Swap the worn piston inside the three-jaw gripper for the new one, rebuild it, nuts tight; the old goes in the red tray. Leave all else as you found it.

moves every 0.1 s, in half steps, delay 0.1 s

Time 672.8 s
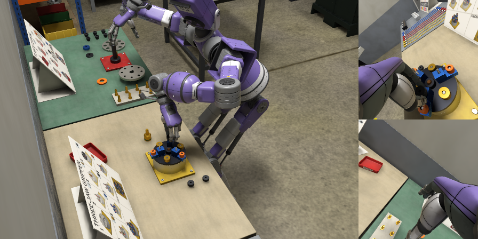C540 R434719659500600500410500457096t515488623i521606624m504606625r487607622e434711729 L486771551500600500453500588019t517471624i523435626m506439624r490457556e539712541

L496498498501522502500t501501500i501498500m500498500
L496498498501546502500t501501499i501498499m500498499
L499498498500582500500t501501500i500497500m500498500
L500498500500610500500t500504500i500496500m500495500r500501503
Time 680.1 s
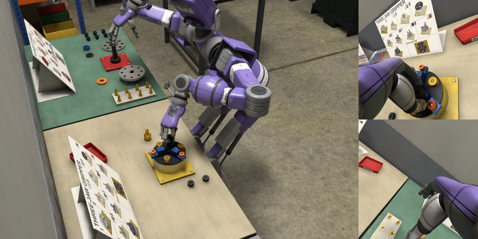C540 R434719659500600500410500457096t515488623i521606624m504606625r487607622e434712729 L485771550501600500558499581032t514477624i524430625m507430625r490458560e570723542

L500498500501610502500r500501504
L499498498501604502500r500501503
L498500497501600502500r500501502
L498500497503600500500
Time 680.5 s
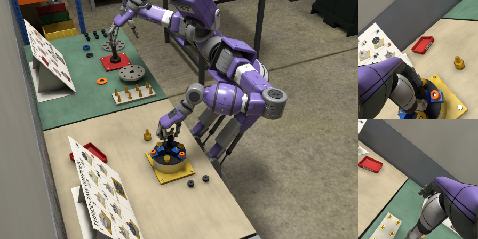C540 R434719659500600500410500457096t515488623i521606624m504606625r487607622e434712729 L485770550501600499599499517032t515477624i524430625m507430625r490459565e583729547

L499500498503604500500
L500500500501608502500
L500500500500614500500
L500500500500618500500
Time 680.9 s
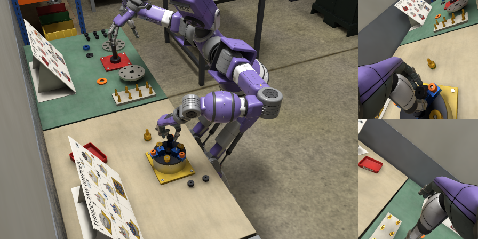C540 R434719659500600500410500457096t515488623i521606624m504606625r487607622e434712729 L485771550500600500584500446032t515477624i524430625m507430625r490460566e576726544

L498500501500620500500e393466480
L498500501500622500500
L500500500499622498500e387468495
L500502500498624497500
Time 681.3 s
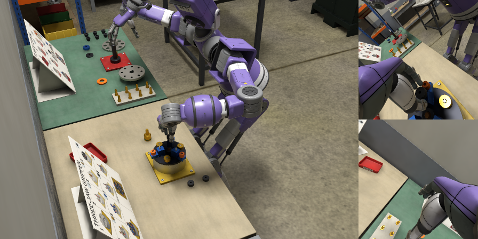C540 R434719659500600500410500457096t515488623i521606624m504606625r487607622e434711729 L485770550499600500517500401032t515477624i524430625m507430625r490460566e557720540

L500498500498622497500e402476508
L500500500499622498500
L502504499499624498500e431482513
L503506500498616497500
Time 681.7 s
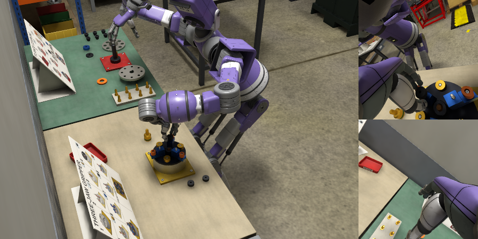C540 R434719659500600500410500457096t515488623i521606624m504606625r487607622e434711729 L485770550499600501436500423032t515477624i524430625m507430625r490460566e537716541

L500502500496574498500
L500502500
hold
hold
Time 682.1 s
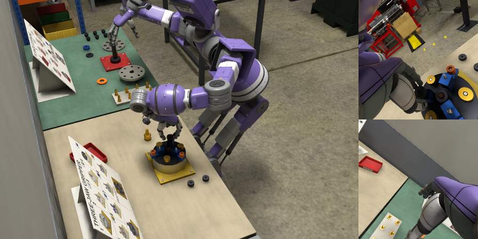C540 R434719659500600500410500457096t515488623i521606624m504606625r487607622e434712729 L485771550500600500405500468032t515477624i524430625m507430625r490460566e531715542

Lt500498500i500503500m500502500
L500500500500496500500t500495500i500505500m500504500
L500500500500492500500i500505500m500504500
L500500500500490500500t500496500i500505500m500504500
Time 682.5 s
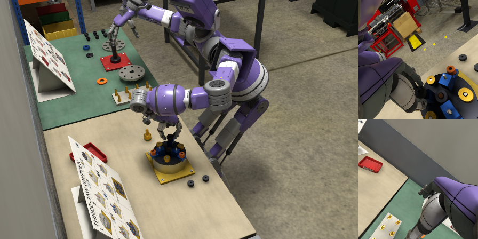C540 R434719659500600500410500457096t515488623i521606624m504606625r487607622e434712729 L485771550500600500406500467026t515474624i524434625m507433625r490460566e531715542

L500500500500488500500t500496500i500505500m500504500
L500500500500476500500t500501500i500500499m500504500e507494499
L500500500500440500500t500499500i500502499m499500500
L500500500500404500500t502486496i499508498m499505498r500500499
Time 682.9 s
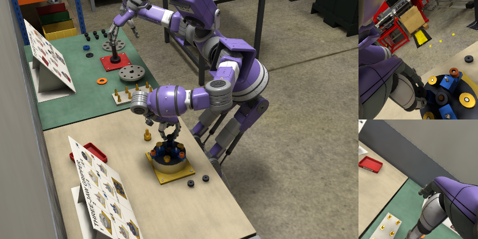C540 R434719659500600500410500457096t515488623i521606624m504606625r487607622e434712729 L485771550500600500412500453023t514473625i524435625m507436625r490460566e532715542

L500502497500384500500t504472490i498515496m499511495r500500497e560514489
L500500497500380500500t505464484i497519493m500516492
L502500499500378500500t506466485m500515493r500500497
L502500499501380502500i496520493m500515493r500500497e604516500
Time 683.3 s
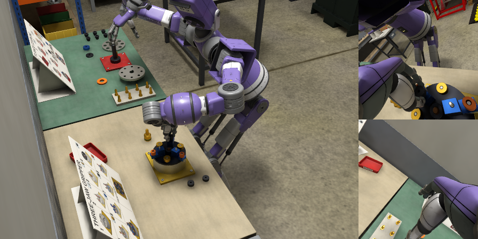C540 R434719659500600500410500457096t515488623i521606624m504606625r487607622e434712729 L485771550501600500473500404018t513469623i525437625m506437624r490460563e543717540

L502500499500378503500
L501500502500378503500r500500497
L501500502500378500500
L501500502500380500500t508466485r500499497
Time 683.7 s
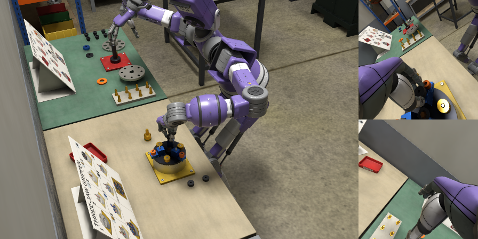C540 R434719659500600500410500457096t515488623i521606624m504606625r487607622e434712729 L485771550501600500556499417018t512470624i525437626m507437624r490460560e564722541

L501500502500384503500
L501500502500390503500
L501500502498396501500t509466485r500499498
L498502501498398501500
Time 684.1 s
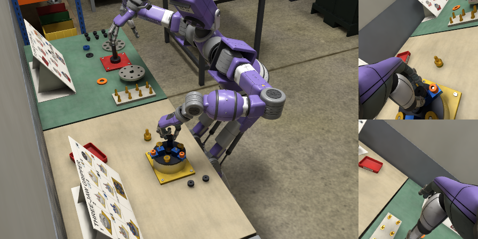C540 R434719659500600500410500457096t515488623i521606624m504606625r487607622e434712729 L485771550501600501599499484018t513470624i525437626m507438624r490459558e581729546

L498502501498398501500
L498502501498396501500
L498502501499394498500
Re502500499 L498502501499388498500e408462468
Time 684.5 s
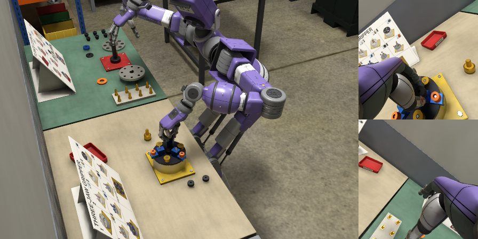C540 R434719659500600500410500457096t515488623i521606624m504606625r487607622e434712729 L485771550500600501584500554018t514470624i525437626m507438624r490458556e581728546

L498502501497382500500
L497500500496380498500t509466485i496520492r500499500e365444477
L497502500498380497500
L497500500498376497500e368454500
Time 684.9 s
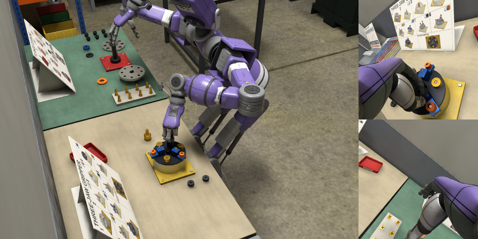C540 R434719659500600500410500457096t515488623i521606624m504606625r487607622e434712729 L485771550499600501516499599018t514470624i525437626m507438624r490457556e561720540

L497502500498386497500t509465484m498514494e392460508
L496500498498424497500
hold
hold
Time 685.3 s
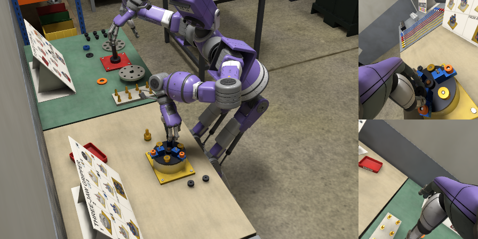C540 R434719659500600500410500457096t515488623i521606624m504606625r487607622e434712728 L485771551500600500453500588017t514470624i524437625m505439624r490457556e540712541

L498502497500500500500m501512495
hold
hold
L499500498500500500500
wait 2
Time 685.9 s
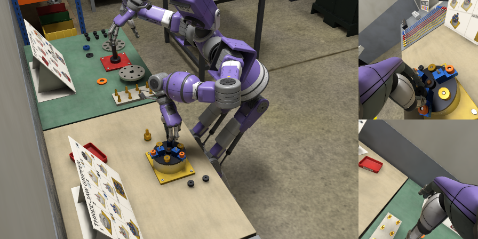C540 R434719659500600500410500457096t515488623i521606624m504606625r487607622e434712728 L485771551500600500452499588018t515470624i525437626m506439624r490457556e539712541

hold
L500500500500500500500
hold
hold
hold
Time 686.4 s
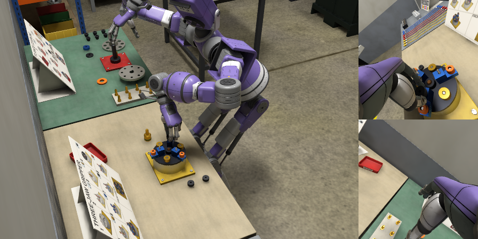C540 R434719659500600500410500457096t515488623i521606624m504606625r487607622e434712728 L486771551499600501452499588018t516470624i525437626m506439624r490457556e540712541

L500500500
hold
hold
hold
hold
